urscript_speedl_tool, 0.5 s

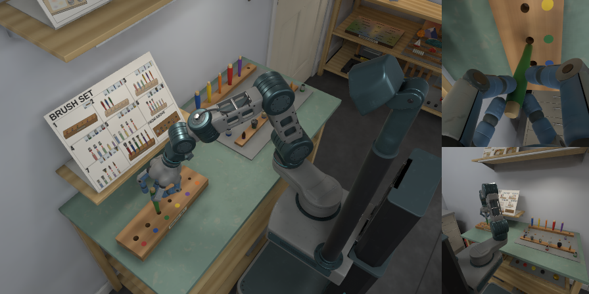R -219 1010 671, -40 91 -9, 3 -8 -100, 15, tips 0 -12 157, 30 0 157, 0 22 157, -31 0 157. Base. Camera 1184, 0 76 65, 100 0 0

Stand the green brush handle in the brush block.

speedl(in_tool([0.001, -0.001, 0.007, 0.00, 0.00, 0.00]), a=5)
rq_move(255)
set_thumb([0.000, 0.000, 0.000])
set_index([0.000, 0.000, 0.000])
set_middle([0.000, 0.000, 0.000])
set_ring([0.000, 0.000, 0.000])
set_base([0.000, 0.000, 0.000])
